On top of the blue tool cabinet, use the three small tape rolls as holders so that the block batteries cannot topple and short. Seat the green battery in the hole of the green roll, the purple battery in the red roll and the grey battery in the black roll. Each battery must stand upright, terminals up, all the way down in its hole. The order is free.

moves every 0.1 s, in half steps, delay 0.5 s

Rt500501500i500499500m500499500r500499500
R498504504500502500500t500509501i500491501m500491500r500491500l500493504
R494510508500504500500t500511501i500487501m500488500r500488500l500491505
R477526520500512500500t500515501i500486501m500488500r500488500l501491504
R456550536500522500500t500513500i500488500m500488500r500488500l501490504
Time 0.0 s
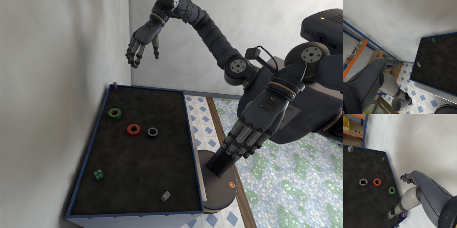C547 R492578392500600500434500425096t515488623i521606624m504606625r487607622l472604602e552556471 L561575310500600500566500575096t515512623i521394624m504394625r487393622l472396602e644522281

R439566548500532500500t500512500i500489500m500488500r500488500l500492503
R429574554500538500500t500506500i500491500m500489500r500489500l500490502
R425578559500540500500t500506500i500495500m500495500r500495500l500494500
R426580562501540503500t500501500i500499500m500500499r500497500l500495500
R426580562501540503500t500510500i500496500m500499500
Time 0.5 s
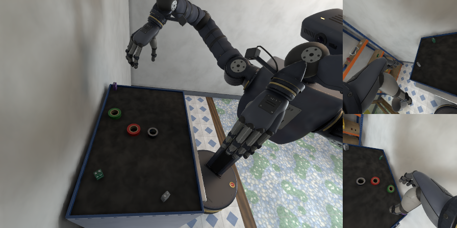C547 R487583396500600500427500431071t515504624i521589626m504592625r488592622l473594607e554556472 L562575310500600500566500575096t515512623i521394624m504394625r487393622l472396602e644522281

R426578562502540501500t500502500i500499500m500498500l500499500
R425580563500540500500t500508499i500495499m500497500
R426584566500540500500t500497500i500501500
R432582562501538503500i500502500
R441574553501536503500
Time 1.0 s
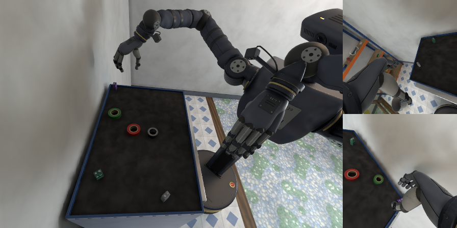C547 R468604412500600500408500461054t515513624i521581626m504583625r488582622l472583609e553556471 L561575310500600500566500575096t515512623i521394624m504394625r487393622l472396602e644522281

R457564539502526501500
R473558523502516501500
R489546508
R496530500
R496518498m500503501
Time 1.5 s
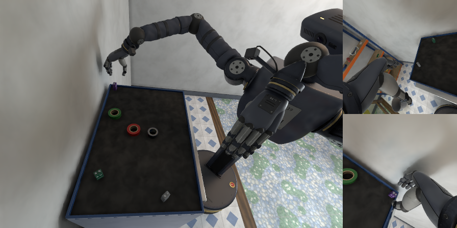C547 R449625428500600499400500495051t515514624i521580625m504580625r488581622l472583609e544561467 L561575310500600500566500575096t515512623i521394624m504394625r487393622l472396602e644522281

Rm500504501
hold
hold
R496510498t500505500i500495500m500495500r500495500l500495500
R493522497t500509500i500491500m500490500r500491500l500491500
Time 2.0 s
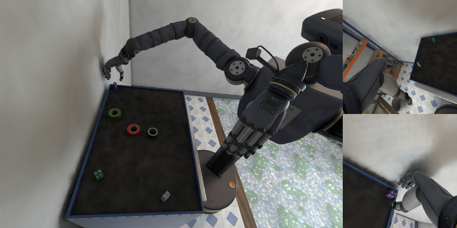C547 R446635431500600500400499502050t515514624i521580625m504578625r488581622l472583609e540565465 L562575310500600500566500575096t515512623i521394624m504394625r487393622l472396602e644522281

R493534497t500512500i500488500m500488500r500488500l500488500
R495540497t500511500i500488500r500488500l500488500
R501534498t500510500i500495500m500494499r500495500l500495500
R504524497t500503500i500494500m500494500r500494500l500495500
R503514499t500504500i500494500m500494500r500495500l500495500
R500508500t500504500m500495500r500494500
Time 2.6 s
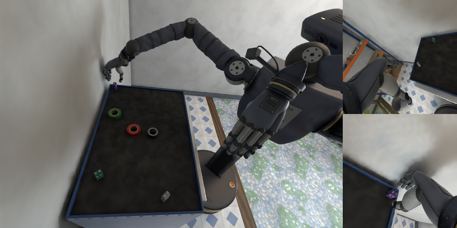C547 R445639431500600500400500502039t515519625i521574625m504572626r488575622l472576609e539566464 L562575310500600500566500575096t515512623i521394624m504394625r487393622l472396602e644522281

Rt500505500i500494500m500494500r500494500l500495500
Rt500503500i500494500m500494500r500494500l500495500
R500498500t500505499i500497499m500499499r500493500l500494500
R500494500t501513496i500495498m500498498
R500482500t502521492i499492496m500497497
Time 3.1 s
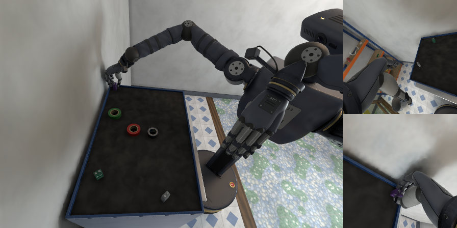C547 R445646431500600500400500502017t515529625i521562626m504562626r488563622l472565609e537568463 L562575310500600500566500575096t515512623i521394624m504394625r487393622l472396602e644522281

R499470497t502521492i499490496m500494497
R501458498i499487495m501492497r500499500l500498500
R502452501t501518494
R502458501
R500472500
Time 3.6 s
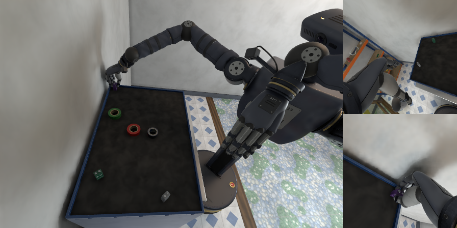C547 R445645431500600500400500502013t515532625i521560626m504560626r488554622l472557609e538568463 L561575310500600500566500575096t515512623i521394624m504394625r487393622l472396602e644522281

R500488500
hold
hold
hold
R500494500
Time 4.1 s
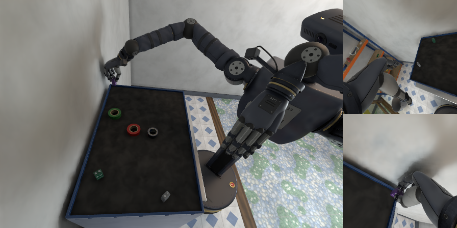C547 R445635431500600500400500502011t516534624i521560626m505560626r488553622l472555609e540565464 L561575310500600500566500575096t515512623i521394624m504394625r487393622l472396602e644522281

R501490498500498500500
R506488487497494501500
R516488472497486501500
R533492445496474503500
R549496417495462502500
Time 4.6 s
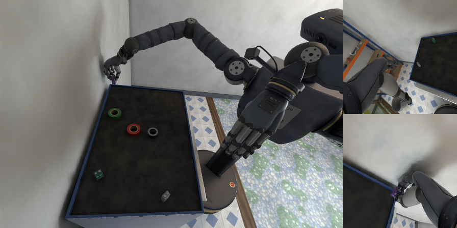C547 R445634431500600500400500502011t515533624i521560626m505560626r488553622l472555609e540565464 L561575310500600500566500575096t515512623i521394624m504394625r487393622l472396602e644522281

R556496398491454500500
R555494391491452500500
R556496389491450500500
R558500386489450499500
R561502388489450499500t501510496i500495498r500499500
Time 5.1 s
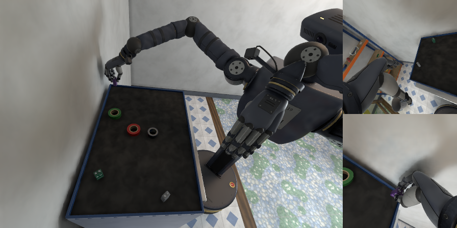C547 R453632417499600497402499480011t515533624i521560626m505560626r488553622l472555609e542563466 L561575310500600500566500575096t515512623i521394624m504394625r487393622l472396602e644522281

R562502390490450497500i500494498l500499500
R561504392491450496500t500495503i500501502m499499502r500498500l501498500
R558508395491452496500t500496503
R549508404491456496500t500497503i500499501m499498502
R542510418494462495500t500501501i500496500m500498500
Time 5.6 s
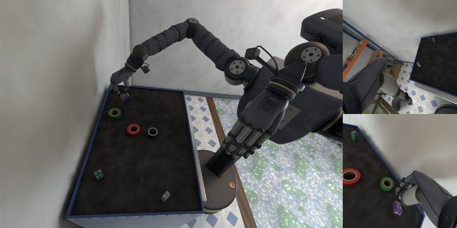C547 R467631390502599489419495442000t515544621i521553623m505553623r488553622l472555609e540567465 L561575310500600500566500575096t515512623i521394624m504394625r487393622l472396602e644522281

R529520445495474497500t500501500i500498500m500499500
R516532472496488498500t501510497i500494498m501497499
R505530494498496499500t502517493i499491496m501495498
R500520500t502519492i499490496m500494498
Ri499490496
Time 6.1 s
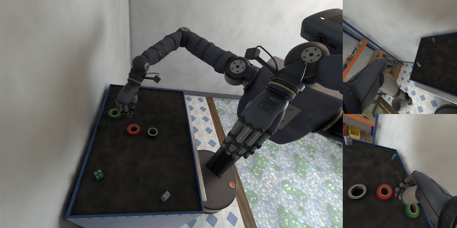C547 R482633362512598485451492413000t515541624i521553626m504551625r488551622l473553609e531578458 L561575310500600500566500575096t515512623i521394624m504394625r487393622l472396602e644522281

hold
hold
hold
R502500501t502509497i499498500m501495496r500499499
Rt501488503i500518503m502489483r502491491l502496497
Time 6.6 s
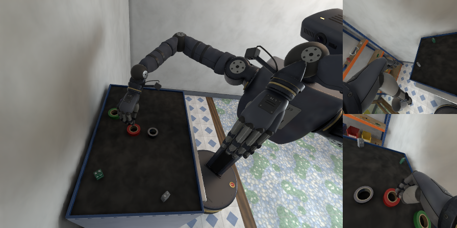C547 R483639360513598484454492412000t514545623i521552625m504549625r488551622l473553609e529581455 L561575310500600500566500575096t515512623i521394624m504394625r487393622l472396602e644522281

Rt499467504i498538502m503488465r503483472l508486485
Rt498455502i496546498m502495456r502487454l509482466
Rt498456498i496534496m501504467r501497458l505491459
Rt501471496i496519495r500505476l499500467
Rt501484497r500503493l499504482
Rm500502499l500502494
Rm500501499r500502497l500501498
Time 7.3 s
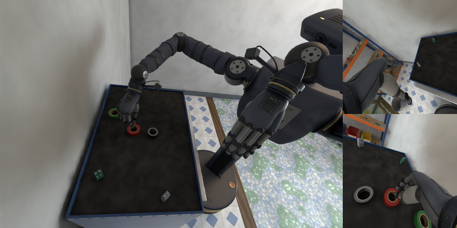C547 R483639360513598484454492412016t515526627i520578629m506537599r490537603l478542600e529581456 L561575310500600500566500575096t515512623i521394624m504394625r487393622l472396602e644522281

R500494500t500511501i499486502
R500484500i499481502
R502466501t500514500i500483501
R502442505499498502500t500512500i500489500
R500438513500490504500t500511500i500495500
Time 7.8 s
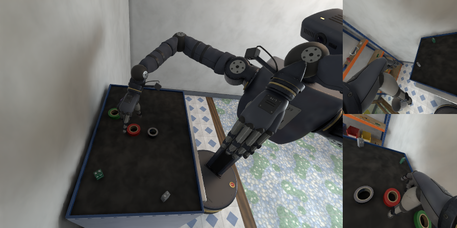C547 R483639360513598484454492412071t515488623i516605623m506543575r491538569l479539560e529581456 L561575310500600500566500575096t515512623i521394624m504394625r487393622l472396602e644522281

R494454526499480511500t500506500i500494500
R488478539496468518500t500502500i500499500
R482494551495456524500t500504500i500495500
R477500560494450526500t500501500i500502500
R478500563493450528500
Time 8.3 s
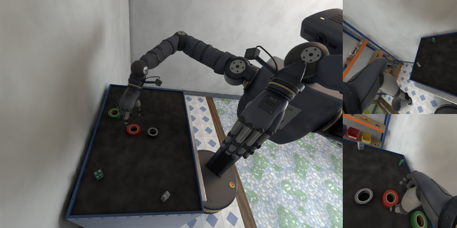C547 R483630361512598484455491411043t515506624i515584625m506544574r491540566l479539560e531578457 L561575310500600500566500575096t515512623i521394624m504394625r487393622l472396602e644522281

R482500565492448530500i500503500
R485502564494448530500
R485502564495448529500
R483502563495448529500
R480500564495448529500
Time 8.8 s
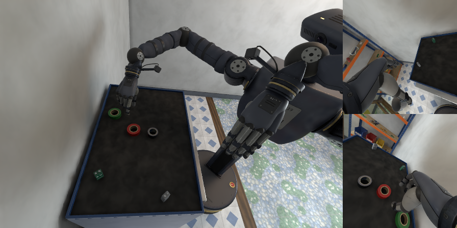C547 R478626373499598482491482402035t515511624i515581625m506544574r491540566l479539560e534574461 L561575310500600500566500575096t515512623i521394624m504394625r487393622l472396602e644522281

R478500563495448529500
R477502565495448529500
R477502565495448529500
R478504563495450529500
R480510559496454527500
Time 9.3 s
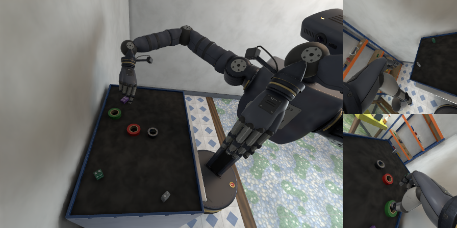C547 R473626390483594471542481411037t515511624i515583625m506544574r491540566l479539560e535575462 L561575310500600500566500575096t515512623i521394624m504394625r487393622l472396602e644522281

R484522548498462521500
R488540530500476513500
R493556514501488507500
R498564504
R500556500502498501500
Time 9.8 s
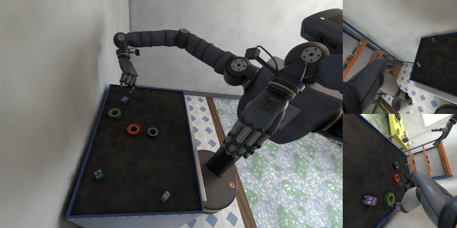C547 R467626406476586456581492441037t515511624i515583625m506544574r491540566l479539560e531579458 L561575310500600500566500575096t515512623i521394624m504394625r487393622l472396602e644522281

R500536500
R499518502
hold
hold
hold
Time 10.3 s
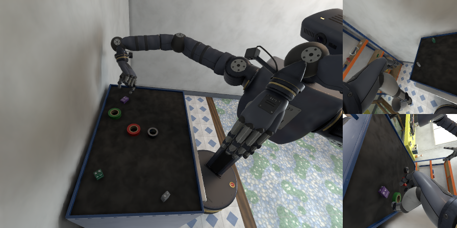C547 R465638412476584451589500455037t515511624i515583625m506544574r491540566l479539560e528583454 L561575310500600500566500575096t515512623i521394624m504394625r487393622l472396602e644522281

hold
R503506499
R504514500t500505500i500496500
R504524502
R504532502t501511499i501490499m500500497r500500497l500500498
R502534501t500504500i500495500m499500500r499500500l500499500
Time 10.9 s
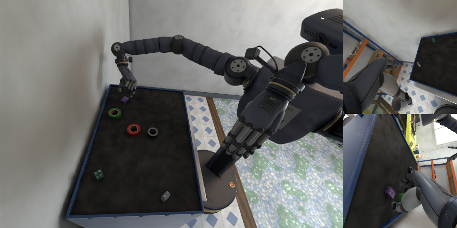C547 R465642412476584451589500455037t515511624i515583625m506544574r491540566l479539560e528583453 L561575310500600500566500575096t515512623i521394624m504394625r487393622l472396602e644522281

R500528500t500506500i500492500m500500501
R500518500t499507501i499497501l500500501
R501508498t500503500i500496500
R503504499t500503500i500495500
Rt500504500i500494500
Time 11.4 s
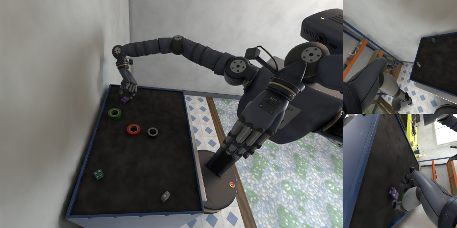C547 R466648412476584451589500455026t516518624i515576625m506544573r491540565l479539559e527585453 L561575310500600500566500575096t515512623i521394624m504394625r487393622l472396602e644522281

Rt500504500i500495500
Rt500504500i500494500
Rt500505500i500494500
Ri500494500
Rt501506499i501493498
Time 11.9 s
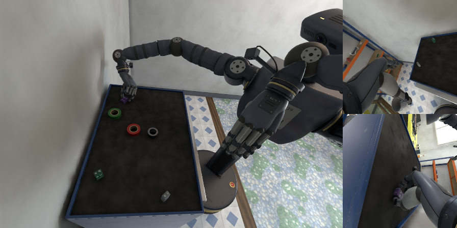C547 R466651412476584451589500455018t515523624i515570625m506543574r490540566l479539560e527586452 L561575310500600500566500575096t515512623i521394624m504394625r487393622l472396602e644522281

Rt502514496i503485495m500500497r500500497l500500498
R498500499t502517495i503483494l501500497
R500488500t501511497i501490497m500500497
R500472500t501510497m500500497r500500497l501501497
R499438502m500500497
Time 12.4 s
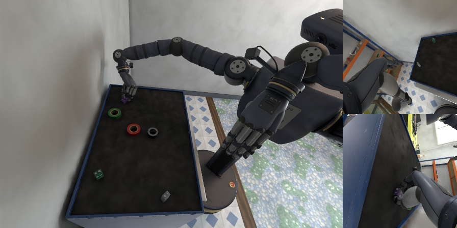C547 R466651412476584451589500455012t514527625i515565626m506543574r490540566l479539560e527586452 L561575310500600500566500575096t515512623i521394624m504394625r487393622l472396602e644522281

R498408499500502500500m500500497r500500497l500500498
R501400494502504496500m500500497r500501497l500500498
R507412486505508489500
R509442473509518478500m500500497r500501497l500501498
R509470462513528469500
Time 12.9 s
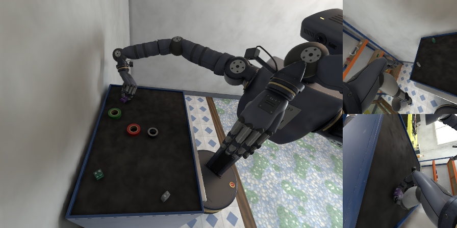C547 R466647412476584451589500455011t515528624i515564626m507544570r490540562l479540556e528584454 L561575310500600500566500575096t515512623i521394624m504394625r487393622l472396602e644522281

R510488452517534461500m500500497r500501498l500501498
R511494445517536457500
R511496445517538455500
R513498446519538456500m500501498r500501499l500501499
R512498448518538458500
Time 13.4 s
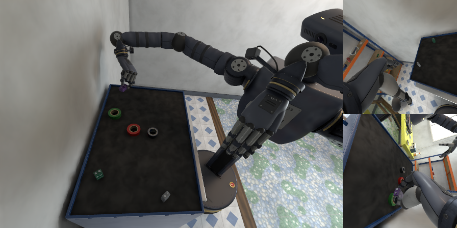C547 R467626408483590460582491444011t515527624i515564626m507544566r490541558l478541553e528581454 L561575310500600500566500575096t515512623i521394624m504394625r487393622l472396602e644522281

R511498450518538458500e487506480
R511500450517538457500
R511502450517538455500
R513504451519538456500
R513502451518538458500
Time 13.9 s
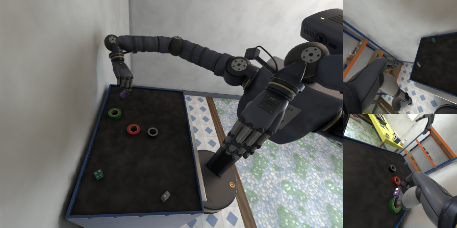C547 R471626396507597476555476420011t515527624i515564626m507544563r490542556l478542551e524585448 L561575310500600500566500575096t515512623i521394624m504394625r487393622l472396602e644522281

R513502451518538458500
R514502449517538455500t501512497i502489497r500501500
R511504450517538455500t501510497i502490497
R510506452518536458500t501512497i502489497
R513506451518536458500t501510498i501490497
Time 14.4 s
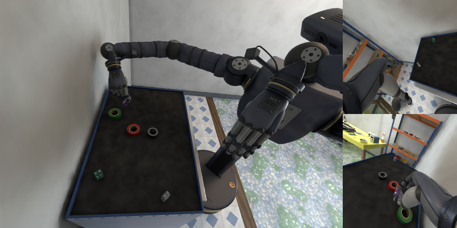C547 R475626382539591484513478403011t515528624i515564626m507545562r490542556l478542551e521588443 L561575310500600500566500575096t515512623i521394624m504394625r487393622l472396602e644522281

R515506452518536458500e499498497
R514516458517534461500
R511528463514530467500t501512497i502489497
R507546477510520478500t501511497i502491497
R502554487505510489500
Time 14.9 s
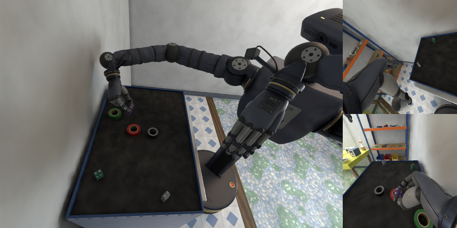C547 R479626369566572480474497403011t515528624i516564626m507545562r490543556l478542551e520590440 L561575310500600500566500575096t515512623i521394624m504394625r487393622l472396602e644522281

R497542496502504496500
R498524499
hold
hold
hold
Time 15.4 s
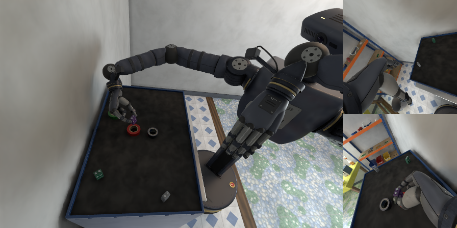C547 R482633359579554470454520414011t515528624i516564625m507545562r490543556l478542551e519592438 L561575310500600500566500575096t515512623i521394624m504394625r487393622l472396602e644522281

hold
R502506501502500501500
R504512500503500504500
R504514495503500504500
R501514494501500503500
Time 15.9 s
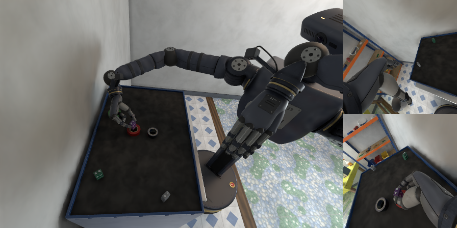C547 R482638359579553469453520414011t515528624i516564625m507545562r490543556l478542551e519593437 L561575310500600500566500575096t515512623i521394624m504394625r487393622l472396602e644522281

R503516499491500505500
R505516507482500509500
R505514512479500512500
R505512509479500512500
R504510506485500508500
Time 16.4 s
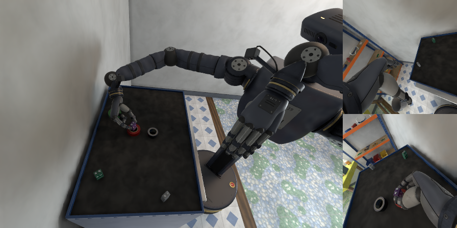C547 R482641358577556470452520414011t515528624i516564625m507545562r490543556l478542551e519594437 L561575310500600500566500575096t515512623i521394624m504394625r487393622l472396602e644522281

R504508502491500505500
L501500498
R500502500498500499500
hold
hold
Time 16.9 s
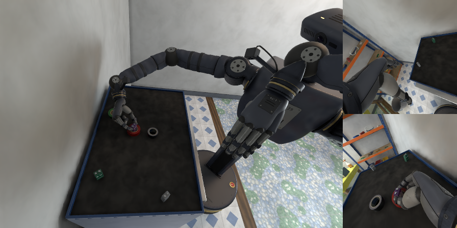C547 R483645360573557461452501412011t515528624i516564625m507545562r490543556l478542551e521595441 L561575310500600500566500575096t515512623i521394624m504394625r487393622l472396602e644522281

Rt501507498i500492498
Rt500502500i500497500
Rt500499500i500501500
R500496500t500498500i501502500
R500484500t500497500i500503500
R501470503t500496500i500504500
R502450501t500489500i500512500m500499505r500498503l501498502
R502438501t500489500i500512500m500499506r500497504l501497504
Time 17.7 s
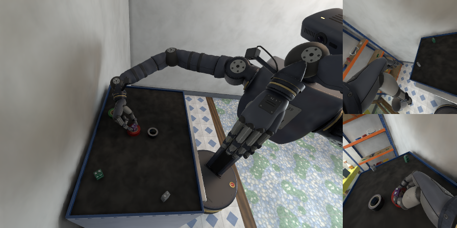C547 R483645360573556460452500412013t515527624i515565626m507545562r490543556l478542551e521596441 L562575310500600500566500575096t515512623i521394624m504394625r487393622l472396602e644522281

R502442501m500500506r500499505l500498504
R500456500i499504500m499500506r500499503l500499503
R500476500m499500506
Rr500500502l501500502
Rr500500502
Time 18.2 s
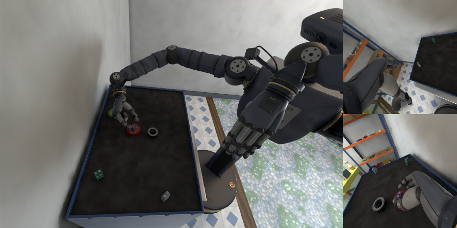C547 R483636360573556460452500412027t515517624i516576626m507544566r490541558l478540553e522592444 L561575310500600500566500575096t515512623i521394624m504394625r487393622l472396602e644522281

hold
Rr500500503l500500502
Rt500497501i501504501m500500505r500500503
Rt500490501i502512501m499502521r500497513l501498507
Rt500481500i504519500m498523542r498511541l501499526
Rt500479498i504518498m498555545r496545555l497523546
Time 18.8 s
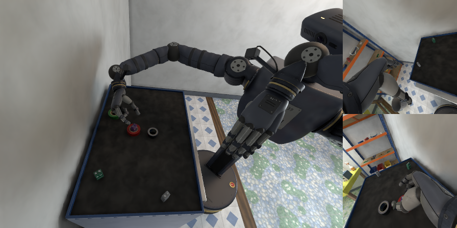C547 R483630360573556460452500412033t515513624i515580626m506544574r490540563l479539557e523590445 L561575310500600500566500575096t515512623i521394624m504394625r487393622l472396602e644522281

Rt500484498m499553530r496561543l491557541
Ri503507498m500536509r499551517l492560520
Rm500518500l495543497
Rr501513498l501514495
Rt500503501i500493501m500495500r500500499l501489503
